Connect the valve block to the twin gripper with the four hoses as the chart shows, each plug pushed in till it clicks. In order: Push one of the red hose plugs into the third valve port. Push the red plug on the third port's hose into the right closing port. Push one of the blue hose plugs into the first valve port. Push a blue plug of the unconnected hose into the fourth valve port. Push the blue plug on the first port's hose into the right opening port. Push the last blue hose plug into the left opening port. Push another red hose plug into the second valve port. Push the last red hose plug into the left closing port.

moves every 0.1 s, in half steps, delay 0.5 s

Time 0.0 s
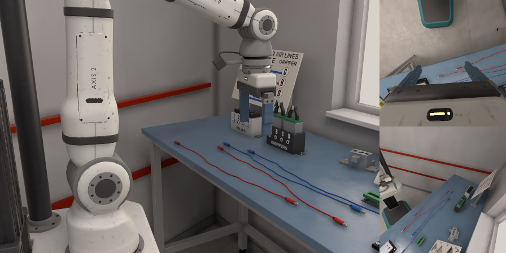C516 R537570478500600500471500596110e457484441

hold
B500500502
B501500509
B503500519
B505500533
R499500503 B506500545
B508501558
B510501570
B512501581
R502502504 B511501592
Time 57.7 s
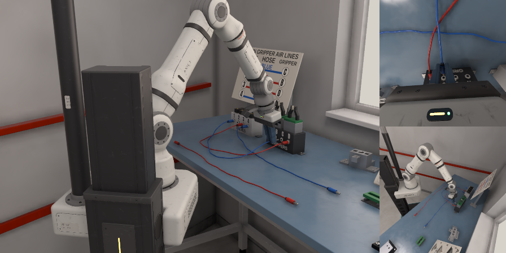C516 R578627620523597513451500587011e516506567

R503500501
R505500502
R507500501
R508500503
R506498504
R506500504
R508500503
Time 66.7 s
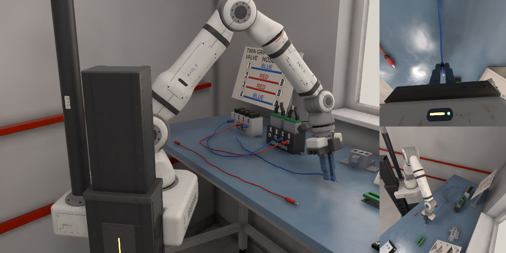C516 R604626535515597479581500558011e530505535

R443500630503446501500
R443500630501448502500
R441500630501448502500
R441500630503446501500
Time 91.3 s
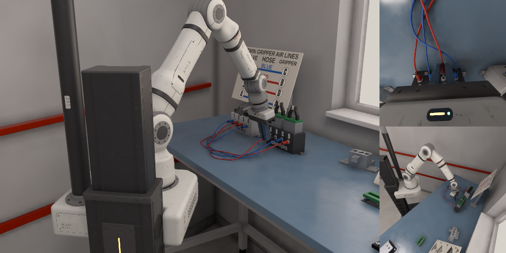C516 R573627628522597512451500587011e514507571

R504502500
R507502501
R505500502
R506500504
R508498503
R508500503
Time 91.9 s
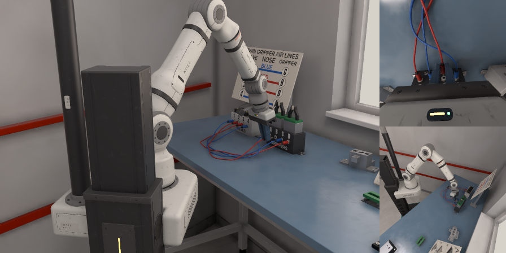C516 R574627628523597513451500587011e514508571

R508500503
R506500504
R508498503
R508498503
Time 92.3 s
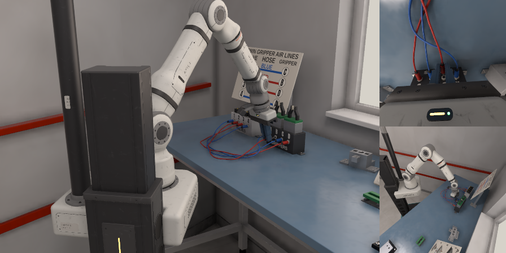C516 R575627629523597513451500587011e515508571

R510500504
hold
hold
hold
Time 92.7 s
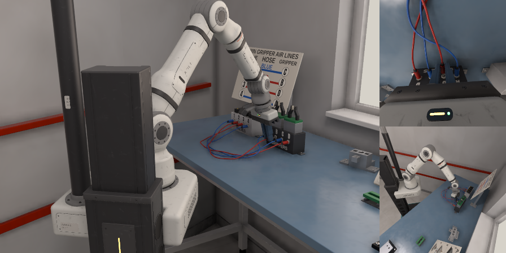C516 R576627629523597512451500587011e516509572

R510502502
R513502505
R516502508
R516502506
R518502508
R519502509
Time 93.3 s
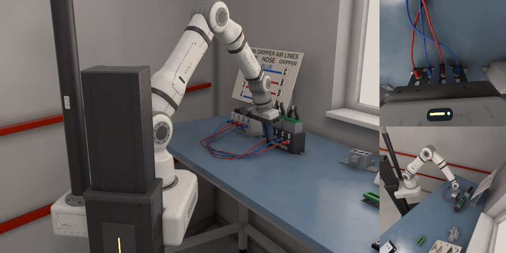C516 R577627630522597513451500587011e516510572

hold
hold
R508502503
R503502501
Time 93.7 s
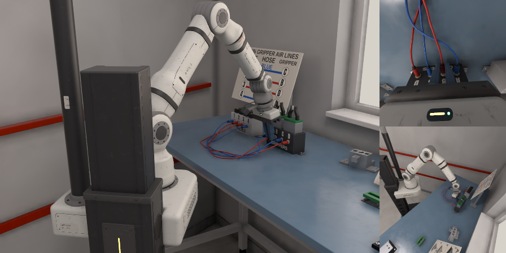C516 R578627630522597512451500587011e517511573

R499502498
R497500497
R496500495
hold
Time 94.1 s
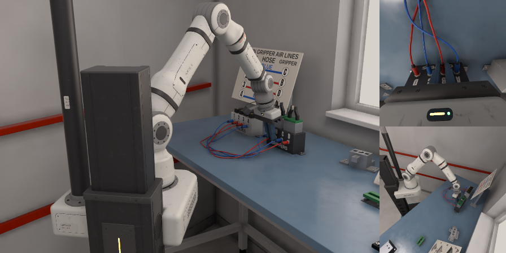C516 R579627631522597512451500587011e518511573

hold
R499498498500500500500
hold
hold
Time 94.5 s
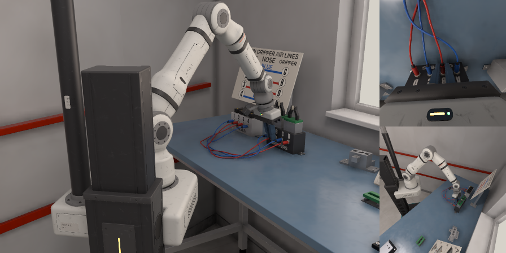C516 R579627631523597513451500587011e517511573

hold
R500500500
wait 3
R500500500500500500513
hold
hold
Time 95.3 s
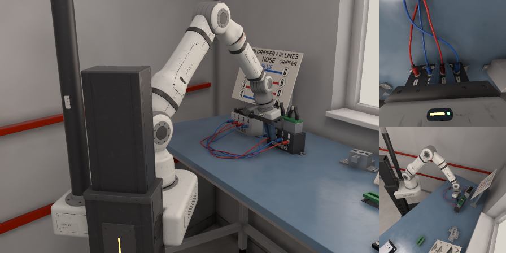C516 R579627631523596513451500587011e517511572

hold
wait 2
R497494497
R488476492
R477452486498500501500
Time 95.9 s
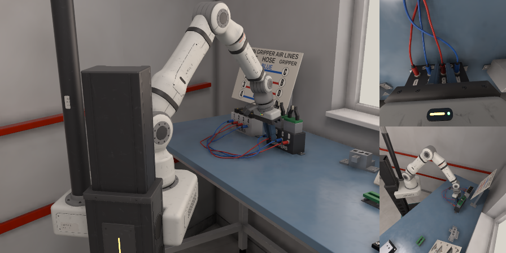C516 R579627631523596513451500587020e517511573

R461424479
R445404471500500500536
R433396465
R427400461
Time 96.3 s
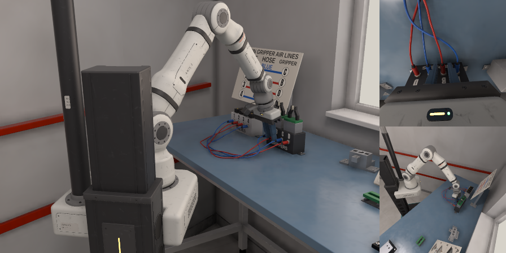C516 R579627631523596513451500587024e517510572

R433416463
R441432468
R456452477
R470470484
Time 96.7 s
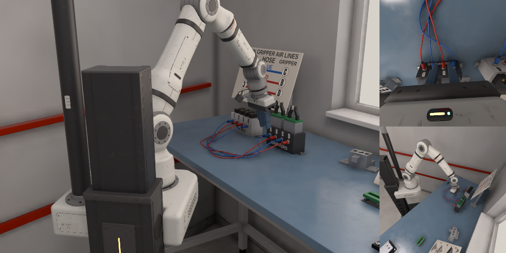C516 R572614627523597513451500587024e508501565

R486486493
hold
hold
hold
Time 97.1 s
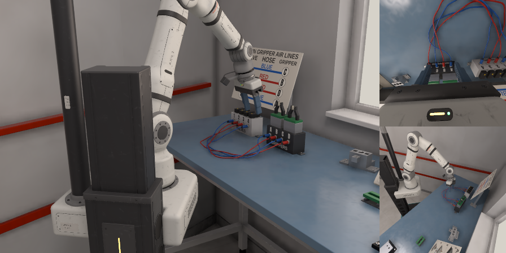C516 R558596619523596513451500587059e494491552

hold
hold
hold
hold
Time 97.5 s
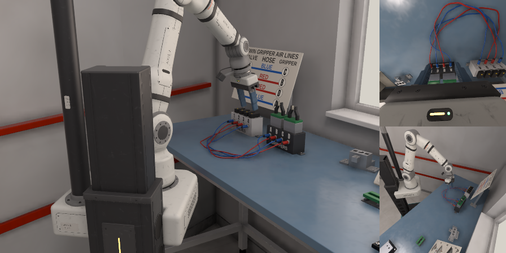C516 R554592617523596513451500587060e490489548

hold
hold
hold
hold
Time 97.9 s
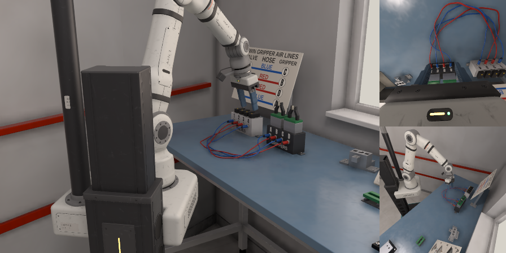C516 R554592617523597513451500587060e490489548

hold
hold
hold
hold
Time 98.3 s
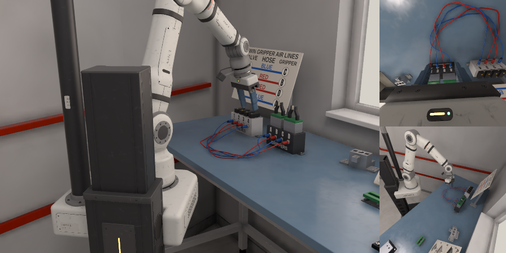C516 R554592617523597513451500587060e490489548

done
